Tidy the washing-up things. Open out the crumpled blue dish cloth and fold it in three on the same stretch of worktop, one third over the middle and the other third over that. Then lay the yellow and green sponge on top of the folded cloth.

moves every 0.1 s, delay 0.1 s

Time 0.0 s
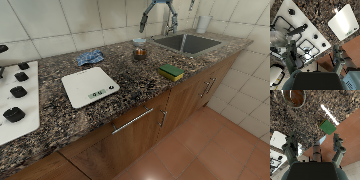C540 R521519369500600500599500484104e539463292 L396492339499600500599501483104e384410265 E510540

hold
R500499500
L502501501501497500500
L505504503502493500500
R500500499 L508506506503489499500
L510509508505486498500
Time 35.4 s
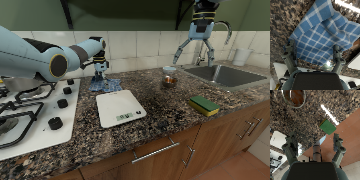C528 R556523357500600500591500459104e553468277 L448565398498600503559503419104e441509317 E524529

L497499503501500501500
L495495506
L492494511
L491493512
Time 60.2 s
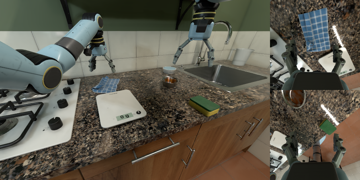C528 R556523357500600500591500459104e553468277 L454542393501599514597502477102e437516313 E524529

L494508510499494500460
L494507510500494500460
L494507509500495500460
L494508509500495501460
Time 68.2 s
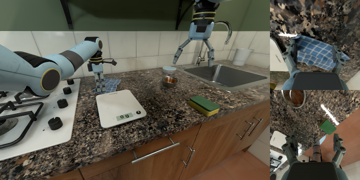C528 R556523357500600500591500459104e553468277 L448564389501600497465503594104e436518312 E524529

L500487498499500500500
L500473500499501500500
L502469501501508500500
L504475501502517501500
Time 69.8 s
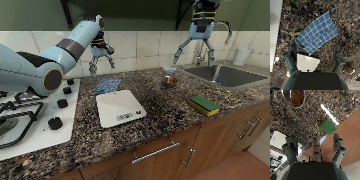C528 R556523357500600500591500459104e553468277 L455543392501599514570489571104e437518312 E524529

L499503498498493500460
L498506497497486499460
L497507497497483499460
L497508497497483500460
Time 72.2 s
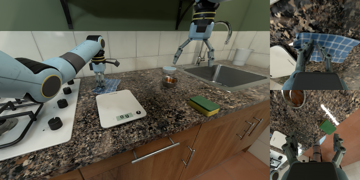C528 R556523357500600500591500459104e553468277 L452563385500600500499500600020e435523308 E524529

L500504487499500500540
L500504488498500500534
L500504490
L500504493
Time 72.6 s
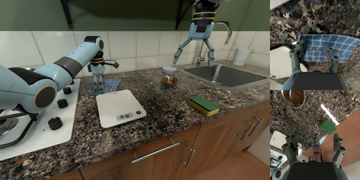C528 R556523357500600500591500459104e553468277 L452564381500600499499501600069e434526306 E524529

L500503496500500500497
L500501498
L500488499503500500500
L500474501507502499500
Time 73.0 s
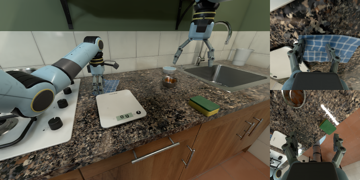C528 R556523357500600500591500459104e553468277 L452564379500600499499501600073e433527305 E524529

L501471504508509500500
L502477507506517502500
L504485509502525503500
L505490510499530503500
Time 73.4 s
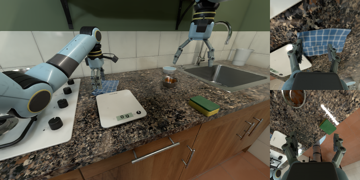C528 R556523357500600500591500459104e553468277 L452553381500600509512491599076e432527305 E524529

L504492510498532504500
L504492510497533504500
L505492511498532503500
L505492512500532502500
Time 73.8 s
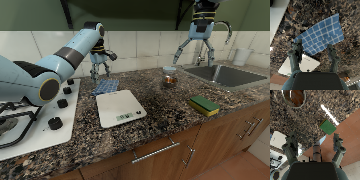C528 R556523357500600500591500459104e553468277 L454550385499600506557496582076e437522309 E524529

L505492511502532501500
L505492511503532501500
L505492511503532501500
L505492511503530501500
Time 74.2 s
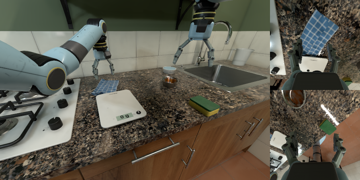C528 R556523357500600500591500459104e553468277 L456547391500600508589497546076e440517313 E524529

L503495506502519501500
hold
L500500499
hold
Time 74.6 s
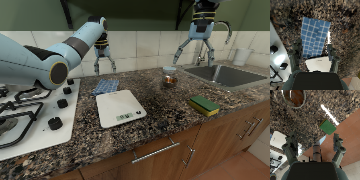C528 R556523357500600500591500459104e553468277 L458544394501599510598497518076e441515314 E524529

L500500500500500500500
hold
L500502499499502500464
L501508497497504501500
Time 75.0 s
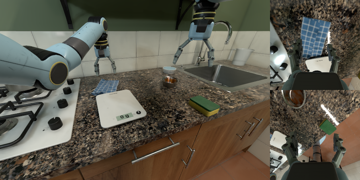C528 R556523357500600500591500459104e553468277 L458545394501599510598497518076e441515314 E524529

L502513496496506502500
L503514496496507502500
L502514496497507502500
L502513496497507502500
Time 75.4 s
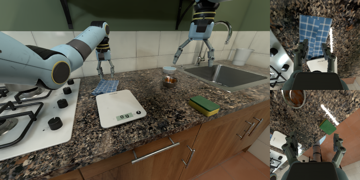C528 R556523357500600500591500459104e553468277 L458550392500600505599500510040e443514314 E524529

L502516496496506501500
L501521497
L500523498499501501500
L500520499
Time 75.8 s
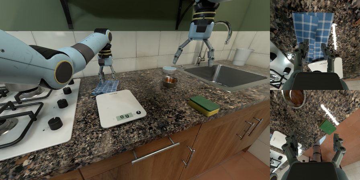C528 R556523357500600500591500459104e553468277 L459557391498600500600502502040e444515314 E524529

L500513503
L501506508
L500503512
L501503514
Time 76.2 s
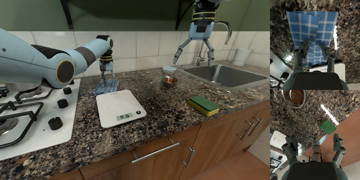C528 R556523357500600500591500459104e553468277 L459563393498600500600502502040e446513315 E524529

L500503510
L500503504
L500503501
hold
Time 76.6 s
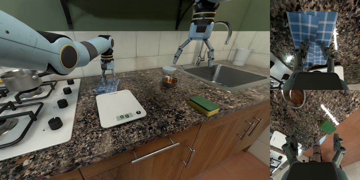C528 R556523357500600500591500459104e553468277 L459563397498600500600502502040e448506318 E524529

hold
L495504500500501499520
L491504500
L492504499
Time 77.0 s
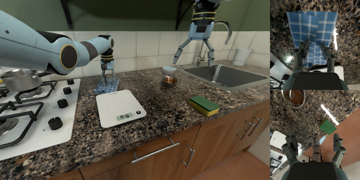C528 R556523357500600500591500459104e553468277 L459563397498600500600502501040e447506318 E524529

L496502499
L498489499
L499475499501500500500
L500467494503503500500
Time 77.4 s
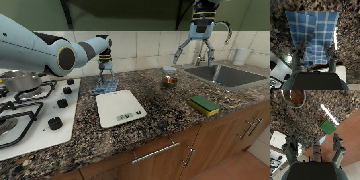C528 R556523357500600500591500459104e553468277 L457562397498600500600502501061e446507318 E524529

L500467486506508499500
L500469478509514498500
L500472473510517498500
L500483480507512499500
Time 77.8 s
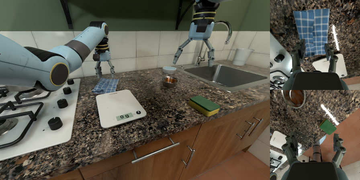C528 R556523357500600500591500459104e553468277 L457548392500600510599501489061e440517312 E524529

L500494492
hold
hold
L497504498497514500460
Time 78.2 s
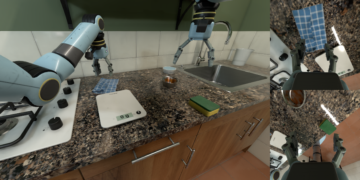C528 R556523357500600500591500459104e553468277 L457543387502599516598501479061e436522309 E524529

L494508497495527501460
L492510498494532501460
L492511498494533501460
L492510498495533501466
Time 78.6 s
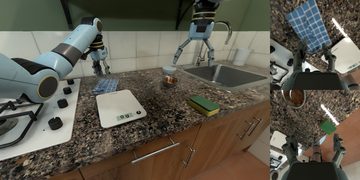C528 R556523357500600500591500459104e553468277 L455547386505600508586500449041e435521310 E524529

L492510497495532501500
L492510498496532502500
L493512499498531502500
L495518498497521501500
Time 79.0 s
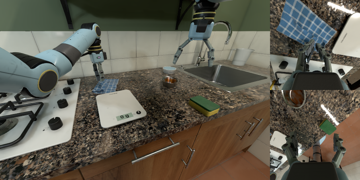C528 R556523357500600500591500459104e553468277 L451551386505600498551496414005e434518312 E524529

L496525498496511501500
L498524499
L500519499
L500511499500500500500
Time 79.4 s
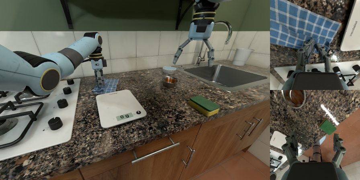C528 R556523357500600500591500459104e553468277 L450561385503600492532492406005e436518312 E524529

hold
hold
hold
L503503492501499500540
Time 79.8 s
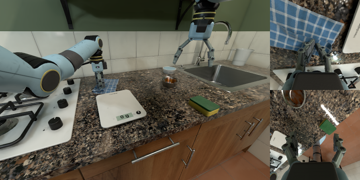C528 R556523357500600500591500459104e553468277 L450563386503600493532492405004e436518312 E524529

L505503486502499501540
L504503485502500501540
L504505486502500501540
L503506488501500500540
